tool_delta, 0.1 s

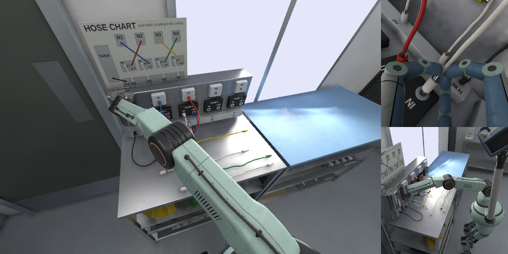R -179 577 572, 45 83 33, -81 53 -24, 4, tips 0 -12 134, 9 6 131, -6 5 133. Base. Head -15 45. Camera 696, 0 71 71, 100 0 0

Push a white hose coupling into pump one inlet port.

R494499501500500500496t500505497i498498499m505496496 B500500500 E499500
